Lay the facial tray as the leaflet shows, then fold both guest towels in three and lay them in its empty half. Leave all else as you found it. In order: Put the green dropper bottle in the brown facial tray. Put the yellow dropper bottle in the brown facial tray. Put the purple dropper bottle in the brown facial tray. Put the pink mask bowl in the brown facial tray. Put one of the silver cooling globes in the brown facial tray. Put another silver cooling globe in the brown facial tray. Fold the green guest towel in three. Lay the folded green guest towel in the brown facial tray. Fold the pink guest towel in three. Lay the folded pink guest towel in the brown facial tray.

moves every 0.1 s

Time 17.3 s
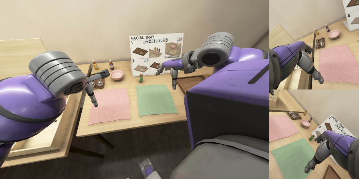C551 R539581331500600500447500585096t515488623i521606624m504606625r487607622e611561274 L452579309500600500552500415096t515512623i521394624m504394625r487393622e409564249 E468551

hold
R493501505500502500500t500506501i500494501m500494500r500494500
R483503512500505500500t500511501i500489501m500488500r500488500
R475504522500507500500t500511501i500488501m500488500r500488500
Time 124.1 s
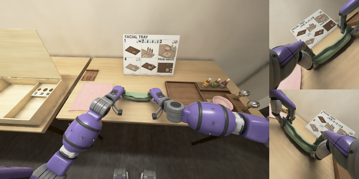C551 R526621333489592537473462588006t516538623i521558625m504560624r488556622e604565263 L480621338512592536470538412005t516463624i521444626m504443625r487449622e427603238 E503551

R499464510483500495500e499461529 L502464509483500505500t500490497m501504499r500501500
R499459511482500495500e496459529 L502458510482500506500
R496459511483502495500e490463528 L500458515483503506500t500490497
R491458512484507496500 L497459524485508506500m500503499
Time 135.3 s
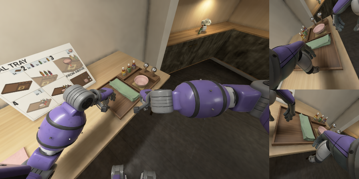C551 R512610313501600500481500598038t515520624i521574625m504573625r487574622e592552282 L466611316500600500469500405038t515480624i521427625m504426625r488426622e419600242 E503551

B499501503
B496503510
B492507519
B488511530
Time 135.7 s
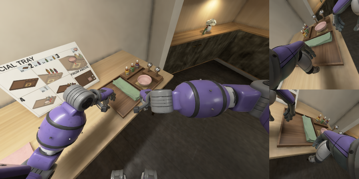C551 R512610313500600500481500598038t515520624i521574625m504573625r487574622e593552282 L466611316500600500469500405038t515480624i521427625m504426625r488426622e419599243 E503551

B484515540
B480517548
B477520557
B474522563
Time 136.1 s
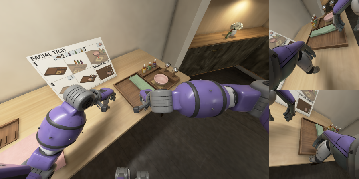C551 R512610313501600500481500598038t515520624i521574625m504573625r487574622e595552281 L466611316500600500469500405038t515480624i521427625m504426625r488426622e421599245 E503551

B471524570
B470525573
B469526576
B467527579
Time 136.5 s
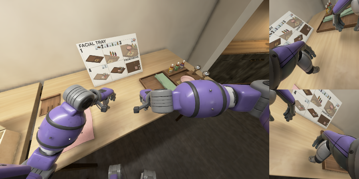C551 R512610313501600500481500598038t515520624i521574625m504573625r487574622e592552282 L466611316500600500469500405038t515480624i521427625m504426625r488426622e418599241 E503551

B467527579
B467527579
B469525575
B471524572
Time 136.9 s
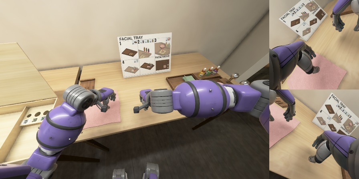C551 R512610313501600500481500598038t515520624i521574625m504573625r487574622e596552281 L466611316500600500469500405038t515480624i521427625m504426625r488426622e421600245 E503551

B474522565
B476521559
B479518552
B482516544
